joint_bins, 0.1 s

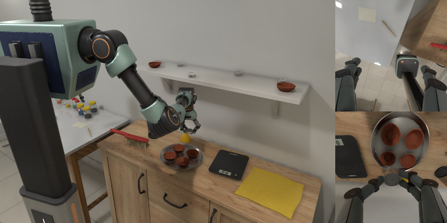R joints -2 33 96 31 -78 -80, 468 -419 183, 25 -2 -97, 12 99 1, 31, tips 0 -23 145, 12 25 147, -12 24 147. L joints 16 19 99 20 -114 93, 482 335 274, 0 0 -100, 0 -100 0, 126, tips 0 75 145, 12 -74 147, -12 -74 147. Torso joints 940. Base. Camera -648 -700 834, 85 31 -43, 33 -94 -2

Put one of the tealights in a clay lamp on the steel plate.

132 124 114 125 136 121 33 128 128 128 128 128 128 128 128 128 128 128 128 128 128 128 255 128 128 128 128 128 128 128 128 128 128 128 128 128
